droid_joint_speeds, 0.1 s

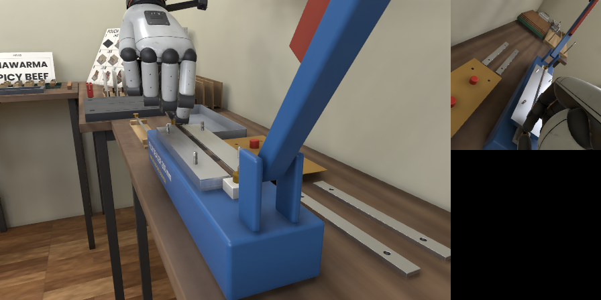R joints -20 7 91 -74 117 72, 547 33 73, -1 0 -100, -2 -100 0, 0, tips 24 51 155, 26 80 157, 9 64 90, -14 60 81, -31 59 73. Torso joints 203. Base. Camera 411 -507 205, 37 88 -31, 92 -39 0

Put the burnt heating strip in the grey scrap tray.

[-0.01, -0.01, -0.01, -0.02, 0.04, -0.03, 1.00, 0.000, 0.000, 0.000, 0.000, 0.000, 0.000, 0.000, 0.000, 0.000, 0.000, 0.000, 0.000, 0.007, -0.004, 0.011, 0.000, 0.000, 0.000, 0.00]
